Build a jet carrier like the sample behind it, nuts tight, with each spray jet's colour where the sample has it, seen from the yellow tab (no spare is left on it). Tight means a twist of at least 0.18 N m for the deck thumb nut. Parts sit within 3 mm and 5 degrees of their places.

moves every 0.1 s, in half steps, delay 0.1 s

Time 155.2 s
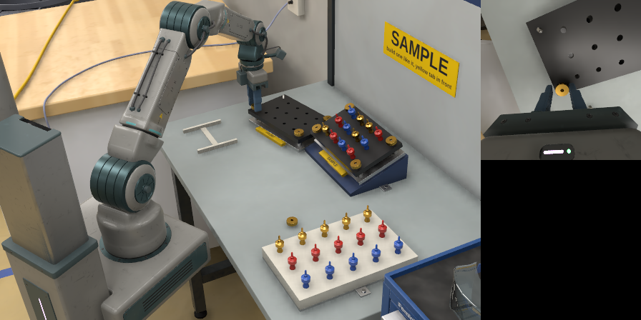C533 R491729674500600500547500411032e457633602

R500500500500378500500
R502500499501378502500
R500500500501378502500
R502500499500378500500
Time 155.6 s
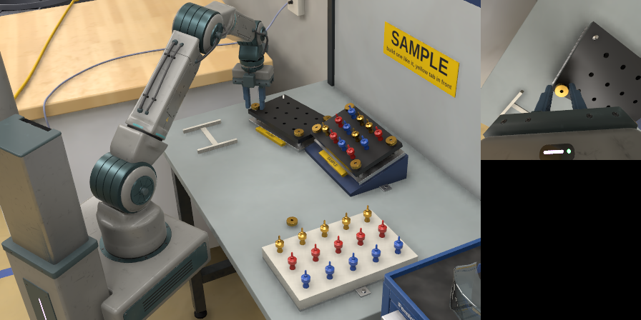C533 R491729674500600500598500479032e464634599

R502502499500378500500
R500500500500380500500
R500500500500380500500
R500500500500378500500
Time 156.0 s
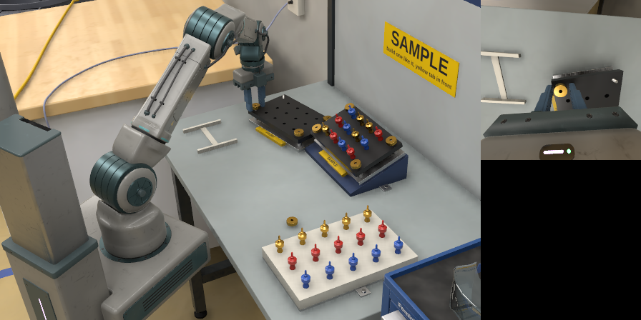C533 R491729674500600500579500562032e470636596

R501502497498378501500
R501500497500378500500
R500500500501378502500
R500500500501378502500e535524486
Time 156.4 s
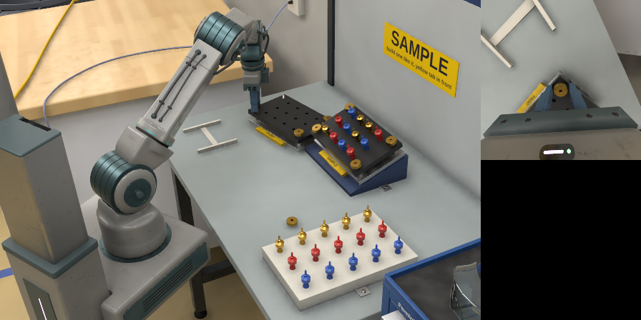C533 R491729674500600500514500599032e476639593

R500500500500394500468
R502500499500476500500
R500500500500566500500
R500500500500612500500
